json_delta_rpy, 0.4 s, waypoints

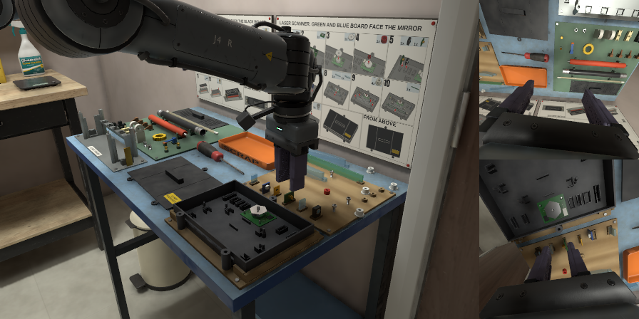R 301 -256 63, 0 0 -100, 14 99 0, 33. L 324 170 235, 19 -2 -98, 12 99 0, 94. Base. Camera -147 -679 385, 56 72 -41, 78 -62 -3

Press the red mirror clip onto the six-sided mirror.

{"right": {"position": {"x": 98.2, "y": -16.0, "z": -9.6}, "rotation": {"roll": 0.2, "pitch": 0.2, "yaw": -7.6}}, "left": {"position": {"x": -0.2, "y": -0.1, "z": -0.1}}, "base": {"forward": -0.1, "left": 0.0, "turn_left": 0.0}}
